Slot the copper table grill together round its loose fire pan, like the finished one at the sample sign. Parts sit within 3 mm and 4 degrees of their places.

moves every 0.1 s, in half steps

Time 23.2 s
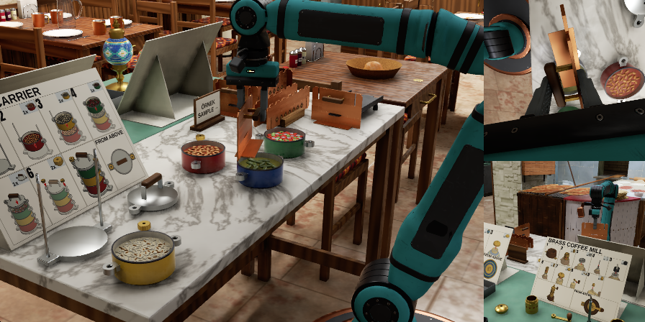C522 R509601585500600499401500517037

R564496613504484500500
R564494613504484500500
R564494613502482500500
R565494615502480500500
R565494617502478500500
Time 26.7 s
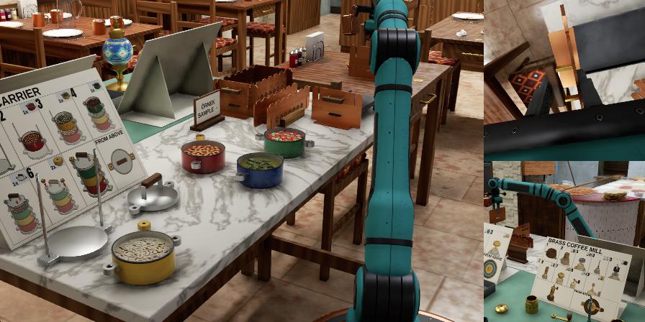C522 R613608768499600500444500417037

R521528534
hold
hold
hold
hold
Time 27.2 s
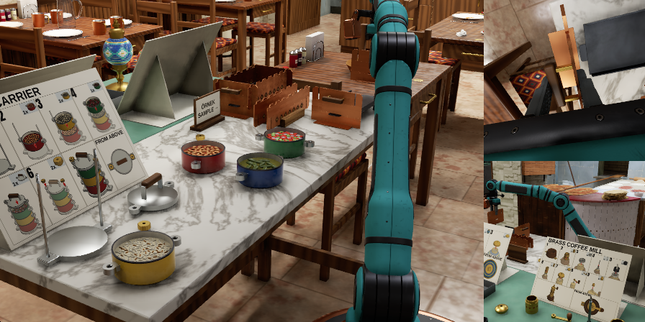C522 R614611771500600500445500417037

R502496498
hold
R502494496
R499492494
hold
hold
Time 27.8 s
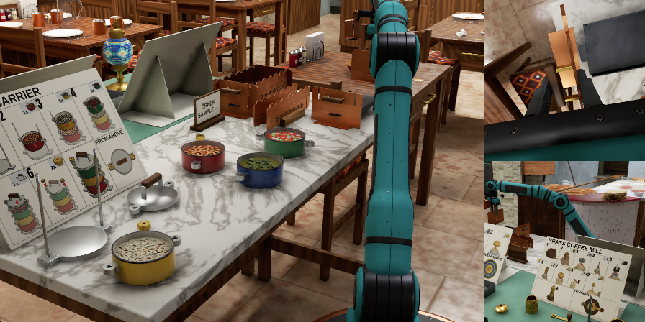C522 R614611771500600500445500417037

hold
R500516496500500502500
R500538496
R500558496
R497558494
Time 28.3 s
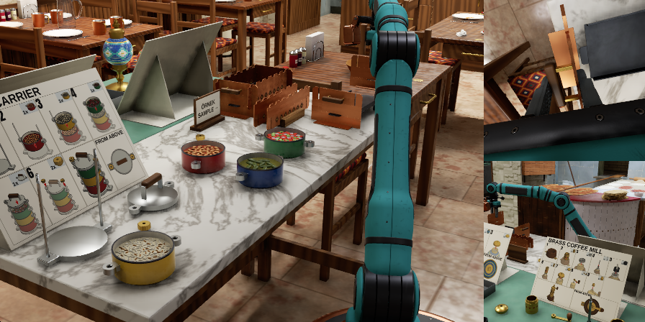C522 R614618771499600500445500417037

R495552492
R495542490
R493532489
R493524485
R490510483
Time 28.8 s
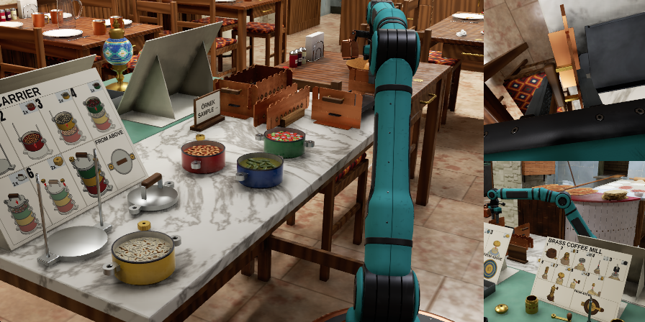C522 R613629769500600500445500417037

R490500481
R488498479
R488498477
R486498477
R488498479
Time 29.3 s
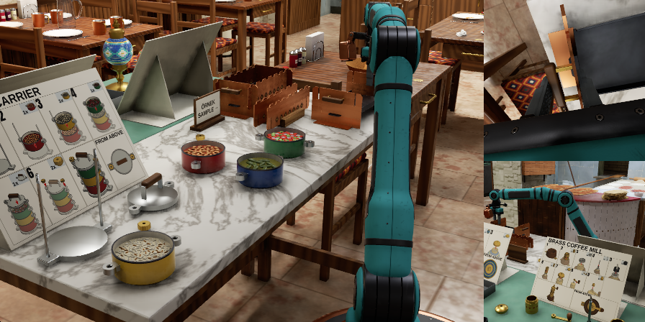C522 R610629765500600500445500417037

hold
hold
hold
R500494498500500500500
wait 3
R502494496
R502498496500500500515
